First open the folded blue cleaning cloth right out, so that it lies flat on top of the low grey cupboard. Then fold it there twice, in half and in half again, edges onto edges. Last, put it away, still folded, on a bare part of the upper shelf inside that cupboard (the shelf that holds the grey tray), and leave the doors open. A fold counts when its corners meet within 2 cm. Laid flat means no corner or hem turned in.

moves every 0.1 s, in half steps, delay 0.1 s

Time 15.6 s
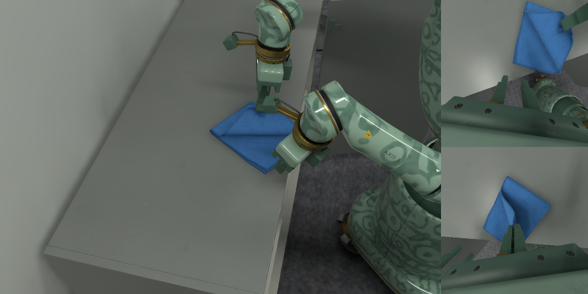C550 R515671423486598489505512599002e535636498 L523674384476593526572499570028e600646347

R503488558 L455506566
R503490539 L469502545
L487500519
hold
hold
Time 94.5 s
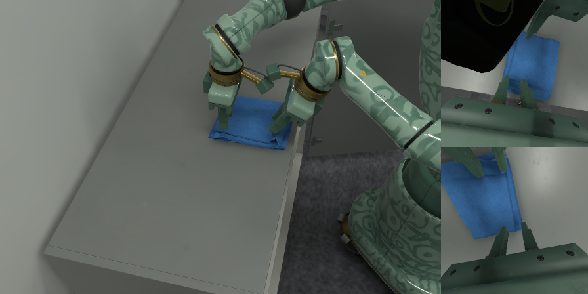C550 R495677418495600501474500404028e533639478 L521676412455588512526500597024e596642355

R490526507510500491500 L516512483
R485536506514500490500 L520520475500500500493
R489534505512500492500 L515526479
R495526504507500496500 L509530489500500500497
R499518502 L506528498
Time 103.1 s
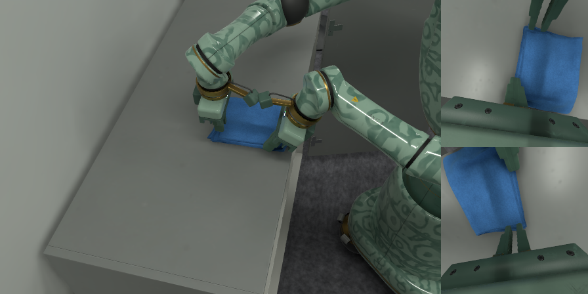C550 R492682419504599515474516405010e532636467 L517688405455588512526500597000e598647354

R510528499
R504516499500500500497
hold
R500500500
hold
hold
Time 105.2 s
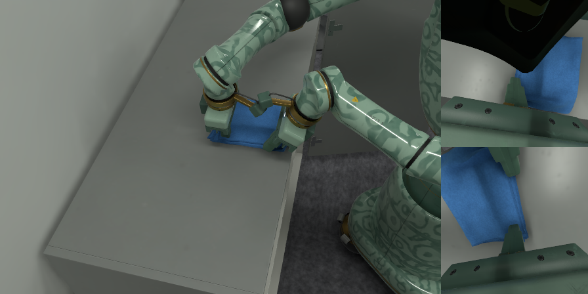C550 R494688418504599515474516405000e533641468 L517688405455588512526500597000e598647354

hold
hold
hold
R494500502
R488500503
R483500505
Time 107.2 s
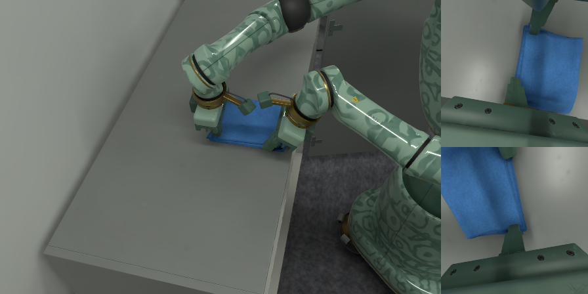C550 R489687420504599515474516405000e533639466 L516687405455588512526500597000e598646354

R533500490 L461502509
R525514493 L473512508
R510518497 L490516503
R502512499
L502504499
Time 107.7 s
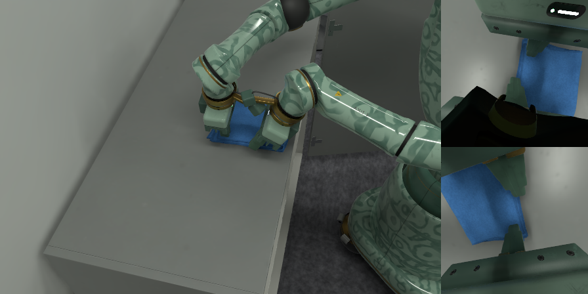C550 R494688418504599515474516405000e533640468 L509688406455589512526500597000e595643361

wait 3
R502500499
hold
R500502500
hold
hold
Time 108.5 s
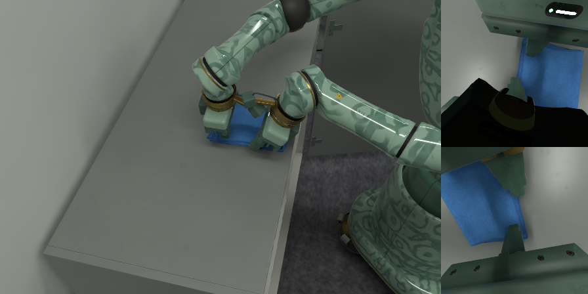C550 R494688418504599515474516405000e533641468 L509688406455588513526500597000e596644361

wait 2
L500496500
L499490498
L501492496
L501498496
L499506498
L500510500
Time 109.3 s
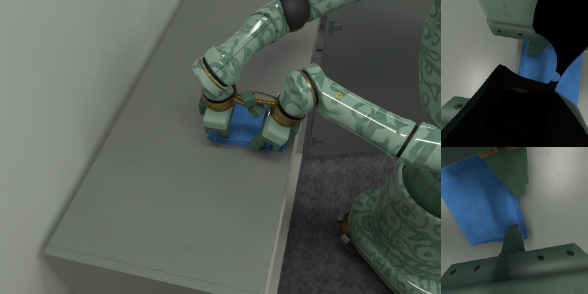C550 R494688418504599515474516405000e534641468 L509687405455588512526500597000e595643361

hold
L502502499
R496502501
R490500503 L500502500
R485500505
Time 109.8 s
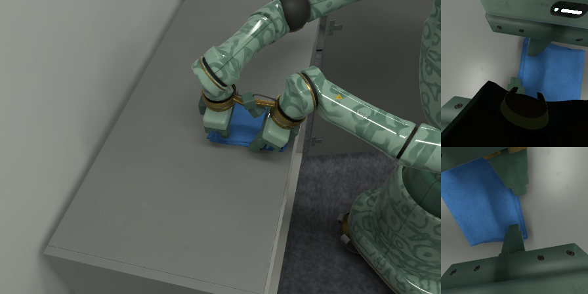C550 R494688418504599515474516405000e534641467 L509688405455588513526500597000e596644361

R481500506
R481500508
R485502506
R490500503
R496500501
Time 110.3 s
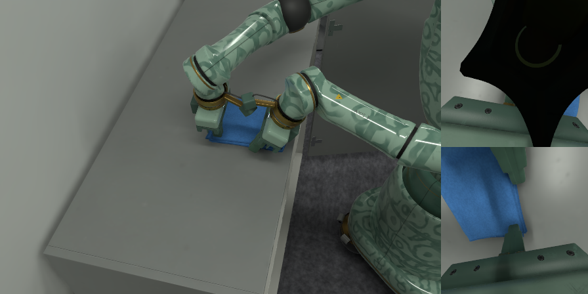C550 R489688419505599515474516405000e533640466 L509688405455588513526500597000e596644361

hold
hold
R496500501
R490498503 L500500500
R488486503 L496486499501500504500
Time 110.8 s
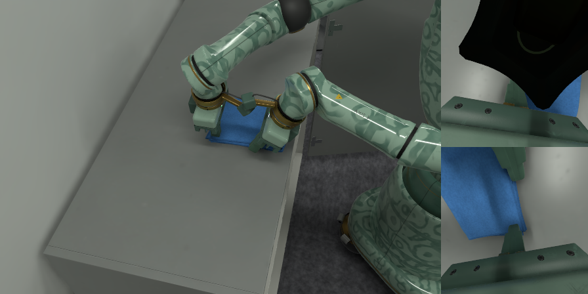C550 R488688420504599515474515405000e533640465 L509688405455588513526500597000e596644361

R487476504 L488474502502500508500
R482480503500500500500 L473478508503500518500
R481492506 L460492514506500527500
R481500506 L458500513507500529500
R483500505 L464500511507500525500
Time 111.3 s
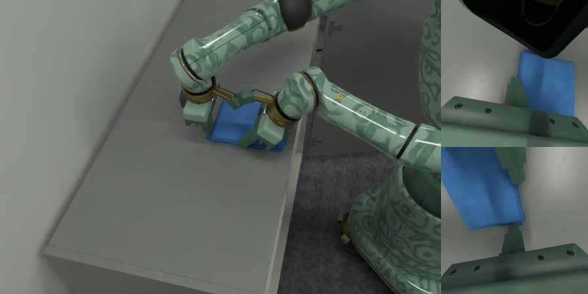C550 R483685421505599515474516405000e533637462 L502685407442580515526500597000e596644361

L481498506505500515500
L497498503
R500500500
hold
hold
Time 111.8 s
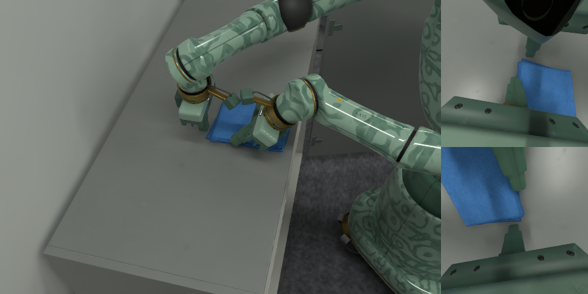C550 R482685421505599515474515405000e533636461 L499685408435574517526500597000e596646361

hold
hold
R501498502
R501496502
hold
R502498499
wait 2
R502516499 L502510501
R504530499 L503518503
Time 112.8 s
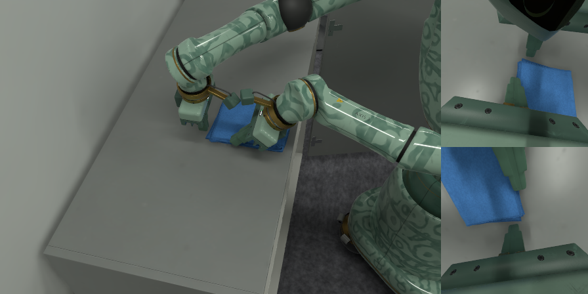C550 R482685421504599515474515405000e533636461 L499685408435574517526500597000e596646361

R502522501 L503512503
L502504501
hold
R502498499
hold
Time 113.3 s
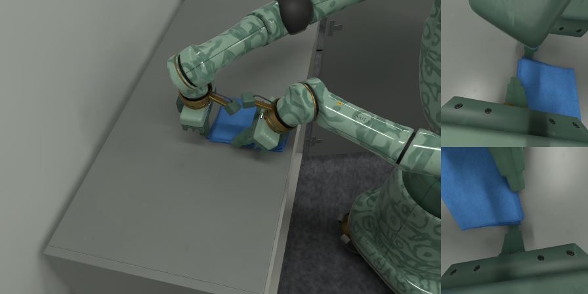C550 R482689421504599515474515405000e534638461 L499687408435574518526500597000e597647362

R502500499
hold
R500502500
L500502500
hold
R500502500
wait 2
L496500501
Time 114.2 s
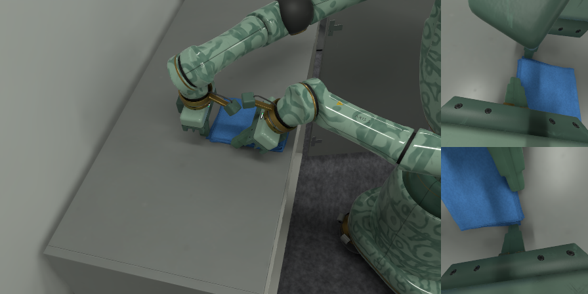C550 R482689421504599515474515405000e534638460 L499687408435574518526500597000e597647362

L493500504
L491500505
L491500505
hold
L496500501
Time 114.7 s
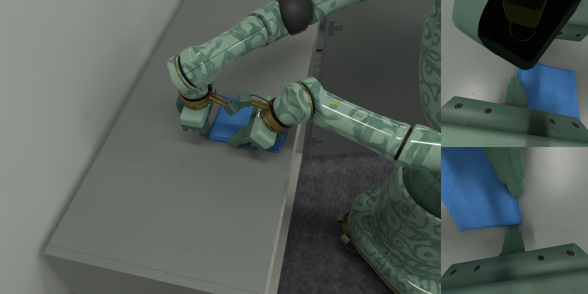C550 R482689421504599515474515405000e534638460 L497687409435574518526500597000e596646364

hold
hold
R502496501 L501484498
R501486502 L505464488
R501460502 L514442464
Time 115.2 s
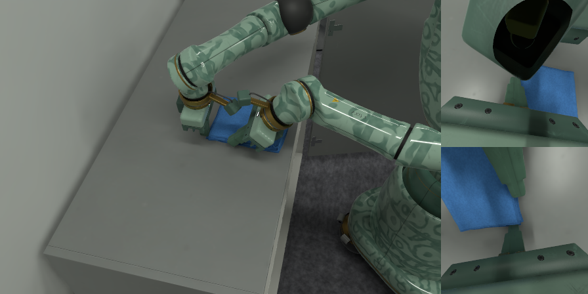C550 R482689421505599515474515405000e534638461 L497685409435574518526500597000e596646364

R502438501500502500510 L525432445
R511446501494508500500 L529438441500502500500
R520466503487514500524 L525454451500504500500
R525480507482522501500 L522470462499506498500
R529490508477526501515 L522478468499508498500
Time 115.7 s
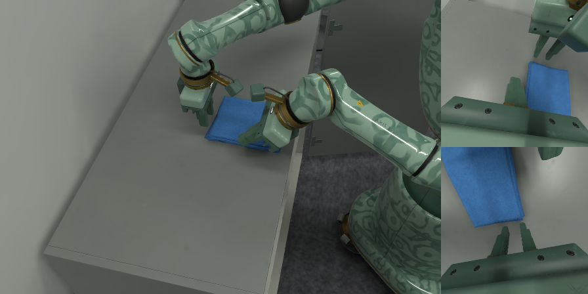C550 R484677422505600508467509406024e532634466 L503671396435574519528500596000e599644349

R533496507475528499500 L522482470500508500500
R535498506473528500514 L522484470500508500500
R535500506473528500500 L522486470500508500500e516494462
R536500508475528499515 L523486472500508500500
R535500506474528497500 L523486472500508500500
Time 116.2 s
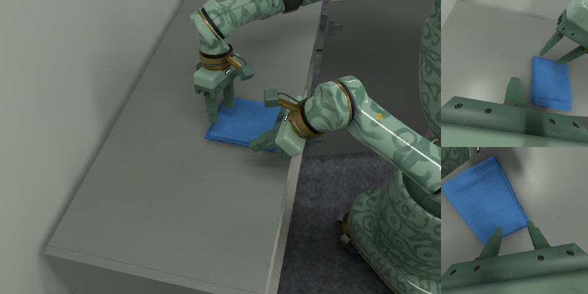C550 R493676423502599484443488418066e533640486 L509666387437574523535500594000e603643338

R535500506473528500515 L521484471500508500500
R536500508473530500500 L521484471500508500500
R536500508475528499515 L522486470500508500500
R537500506475528499500 L522486470500508500500
R535498504475528499510 L522486470499506498500
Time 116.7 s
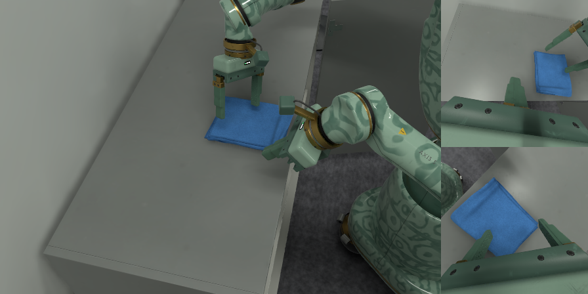C550 R503677425494592461425471441098e540646504 L515662379439574528542500591000e608643329

R531498505477524499500 L520486475499506498500
R525498505480524496500 L515488481500506500500
R515500502483548478500 L509494489
R506500500486574458500
R500500500485584448500
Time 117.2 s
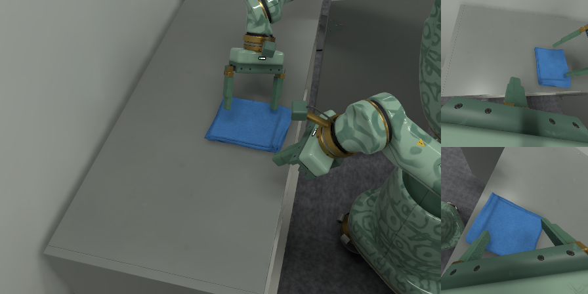C550 R509676426486585449406472479108e548648516 L519660374440574530546500589000e612642324

R500500500485580450500
R502500501493550469500
R502498501499518490500
R500498500499502498500
hold
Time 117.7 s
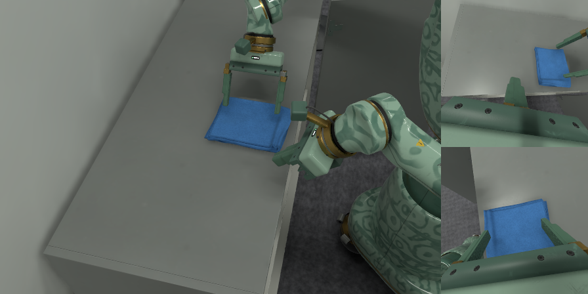C550 R509676426486585449404500527108e547646517 L519660374440574530546500589000e612642324

hold
R501510498 L526496484498496494500
R500522494 L554494465494492487500
R499528490 L573494451492488481500
R497532490 L582494444491486478500
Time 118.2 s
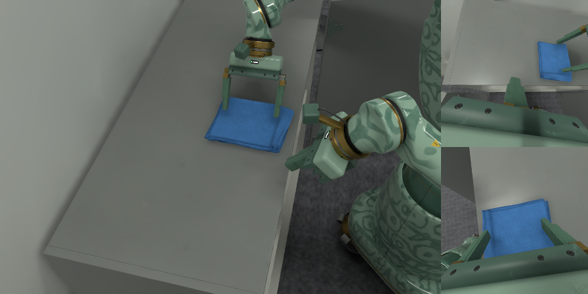C550 R509680425486585449403500526108e548647516 L527659369444579526542500591000e614640320

R496526495 L587492441491484478500
R499518498 L587492441491484478500
R502514499 L578494448494486479500
R500510500 L563494458495488483500
R500506500 L537498477497492488500
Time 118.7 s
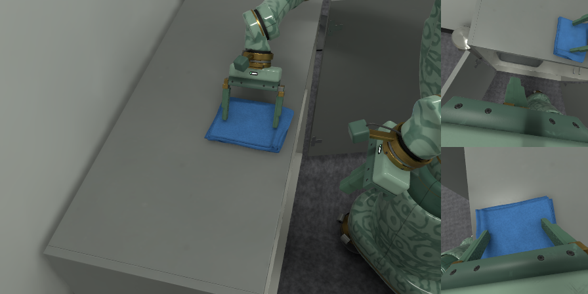C550 R508686424486585449403500526108e548650515 L548657354456589513529500596000e626631307

L512500492
hold
hold
L502498499
R500502500
R500506500
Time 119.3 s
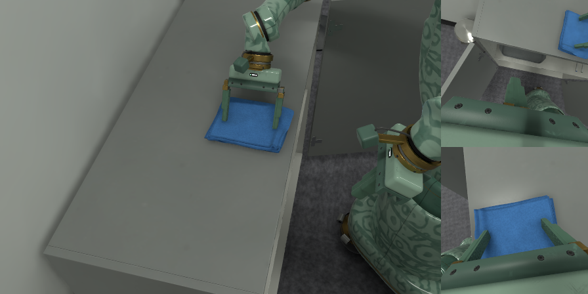C550 R508686424486585449403500526108e549651515 L551657352459591511527500596000e629628305

R501508502
R501508502
R500508500
R500508500
hold
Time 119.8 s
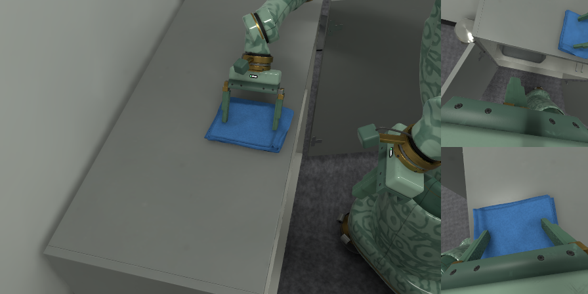C550 R508687424486584448403500526108e549651515 L551657352459591511527500596000e629628305

L500500500
R501508502
hold
R500508500502500499493
hold
R501508502502500499493
hold
R502508499500500500493
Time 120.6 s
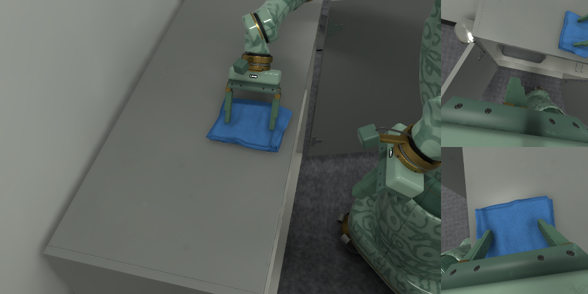C550 R508687424486585448403500526094e549651515 L551657352459591511527500596000e629628305

hold
R501508502502500499493
hold
R500508500502500499493
hold
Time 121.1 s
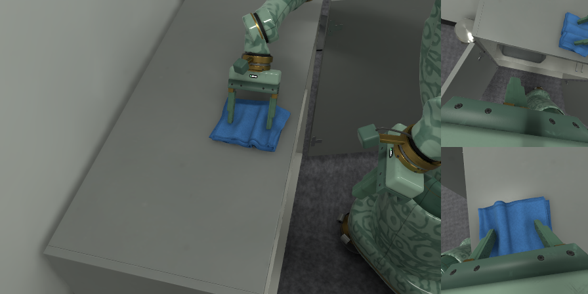C550 R508687424486584448403500526080e549651515 L551657352459591511527500596000e629628305

R502508501502500499493
hold
R500508500500500500493
hold
R501508502502500499493
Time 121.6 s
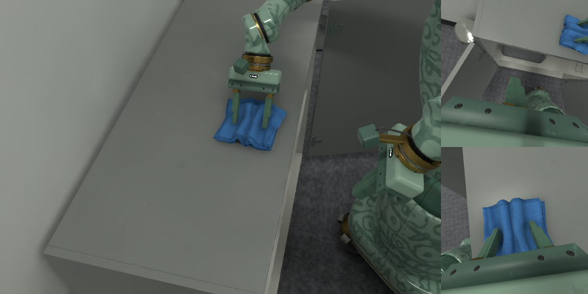C550 R508687424486584448403500526060e549651515 L551657352459591511527500596000e629628305

hold
R502508499502500499493
hold
R500508500500500500493
hold
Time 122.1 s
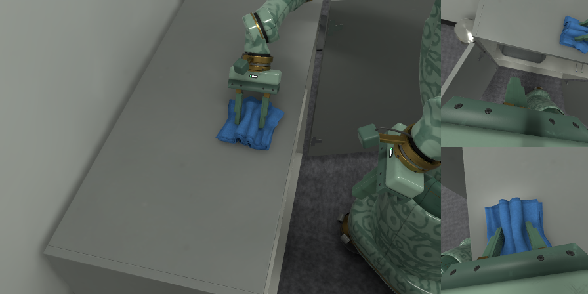C550 R508687424486585448403500526046e549651515 L551657352459591511527500596000e629628305

R501508502502502499493
hold
R502508499502500499493
hold
R502508499502500499493
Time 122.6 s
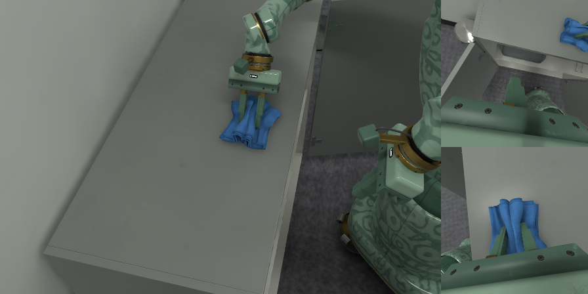C550 R508687424486585448404500527027e549651515 L551657352459591511527500596000e629628305

hold
R502510501499500498493
hold
R502510501502500499493
hold
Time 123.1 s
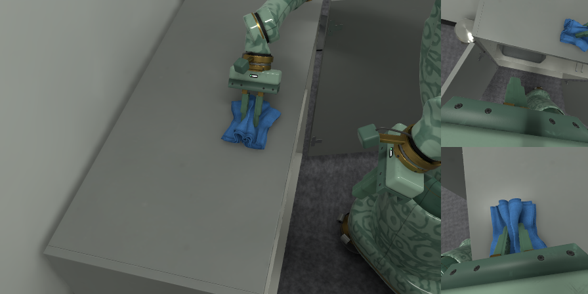C550 R508687424485584448404500527017e549651515 L551657352459591511527500596000e629628305

R502510499
hold
R502510501501500498494
R502510501501500498504
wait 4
R500504500
R502506499
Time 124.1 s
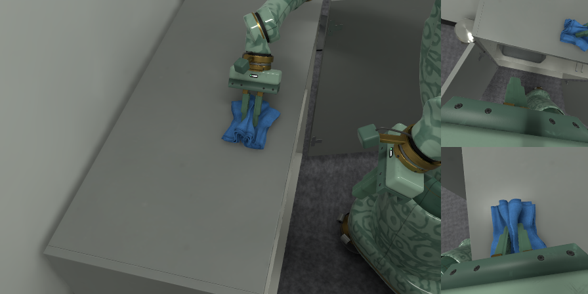C550 R508687424485584449404499527014e549651515 L551657352459591511527500596000e629628305

hold
R504504501
R504494501
R506480500499498498504
R510456497
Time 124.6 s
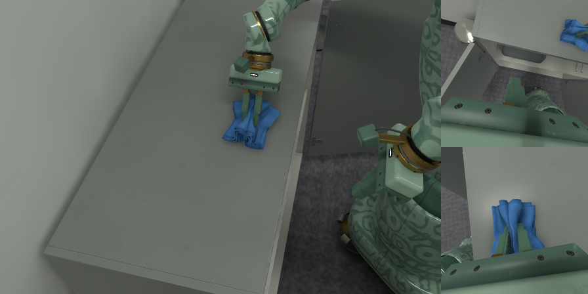C550 R508686424486585449404500527014e549651515 L551657352459591511527500596000e629628305

R512434497500500500500
R512432498
R510444499
R506468498
hold
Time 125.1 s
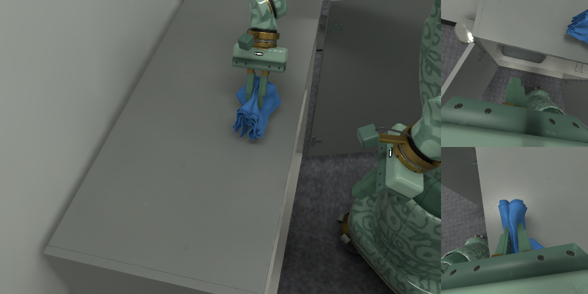C550 R511671423486585449404500527013e546644515 L551657352459591511527500596000e629628305

R502498499
hold
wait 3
R526498482504500499500
R553498461506498498500
R572496447508498500500
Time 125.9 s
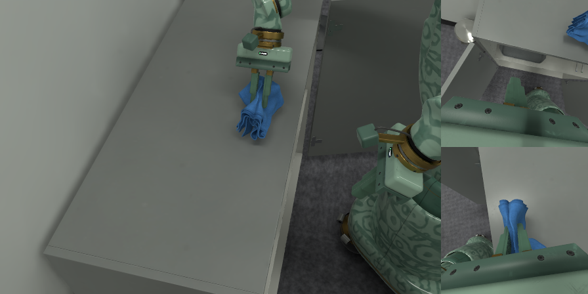C550 R515670420487586450404500526013e544644514 L551657353459591511527500596000e629628305

R583496442510498499500
R588496438510498497500
R588498438510496497500e476508418
R590508444512496497500e481510416
R589524455510498497500
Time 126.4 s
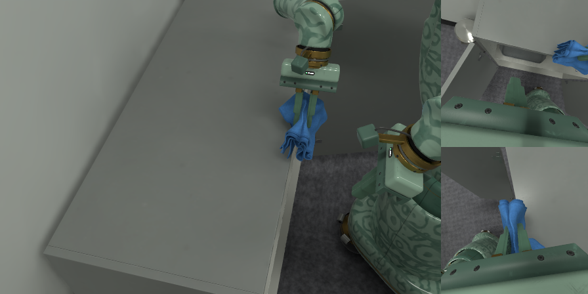C550 R537671404489590458403500524013e538646496 L551657352459591511527500596000e629628305

R581550476499496498500
R566570499490494501500
R549582519484492503500
R540590530484492503500
R534592536484494503500
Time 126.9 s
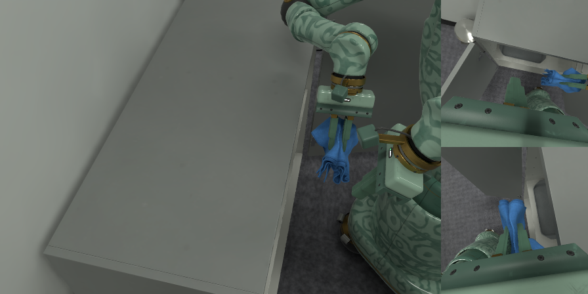C550 R555688402491588454402500519013e543658492 L551657352459591511527500596000e629628305

R532592536484496503500
R530592537486494502500
R528592538486494502500
R527594540484494503500
R523592543484494503500
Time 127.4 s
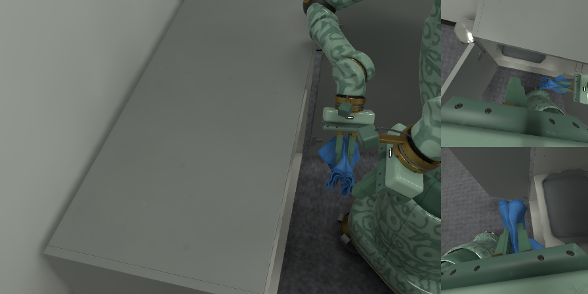C550 R564713411492581442401501514013e560667513 L551657352459591511527500596000e629628305

R510582547487500504500
R496570549488510503500
R487554548494522502500
R482540545498532501500
R477532542499538502500
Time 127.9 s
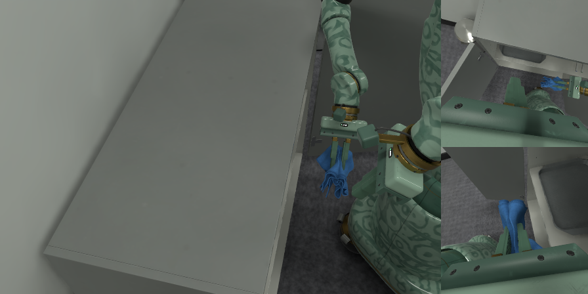C550 R565732424484575435403500524013e573666526 L551657352459591511527500596000e629628305

R471530544499540502500
R466526546499540502500
R464526546501540502500
R462526549501542502504
R462524549499542502500
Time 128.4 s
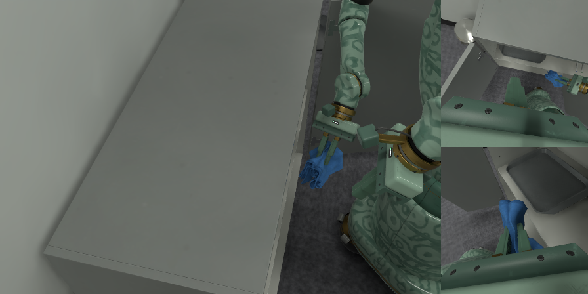C550 R557740435462574444417499556013e589670531 L551657352459591511527500596000e629628305

R462524549499540502500
R462524549501540502500
R464524548500542500500e552522485
R464524548498542501500e548522479
R462524549499540502500e546522474
